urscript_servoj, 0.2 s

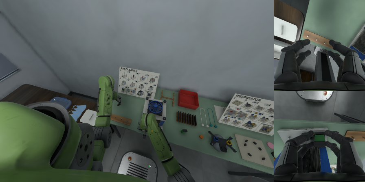R joints -41 -18 31 87 142 114 88, 355 35 86, 10 7 -99, -10 99 6, 29, tips 18 -22 147, 18 22 147, -18 24 147, -18 -23 146. L joints 19 -24 71 64 124 142 -143, 436 323 210, 0 0 -100, 37 -93 0, 51, tips 18 33 147, 18 -33 147, -18 -33 147, -18 33 146. Torso joints 847. Base. Head 17 52. Camera 103 24 887, 59 18 -78, 30 -96 0
servoj([-0.7119, -0.3125, 0.5419, 1.5165, 2.4724, 1.9830, 1.5289]) # right
rq_move(197) # right
set_thumb([0.018, -0.022, 0.147]) # right
set_index([0.018, 0.022, 0.147]) # right
set_middle([-0.018, 0.024, 0.147]) # right
set_ring([-0.018, -0.023, 0.146]) # right
servoj([0.3357, -0.4210, 1.2311, 1.1146, 2.1662, 2.4857, -2.4967]) # left
rq_move(153) # left
set_thumb([0.018, 0.033, 0.147]) # left
set_index([0.018, -0.033, 0.147]) # left
set_middle([-0.018, -0.033, 0.147]) # left
set_ring([-0.018, 0.033, 0.146]) # left
set_torso([0.847])
set_base([0.000, 0.000, 0.0000])
set_head([0.2999, 0.9013])

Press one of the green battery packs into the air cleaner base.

servoj([-0.6534, -0.2548, 0.5491, 1.4425, 2.5018, 2.0566, 1.4445]) # right
rq_move(196) # right
set_thumb([0.018, -0.022, 0.146]) # right
set_middle([-0.018, 0.007, 0.142]) # right
set_ring([-0.018, -0.009, 0.143]) # right
servoj([0.3347, -0.4199, 1.2316, 1.1132, 2.1652, 2.4868, -2.4966]) # left
set_ring([-0.018, 0.034, 0.147]) # left
set_base([0.000, 0.000, -0.0001])
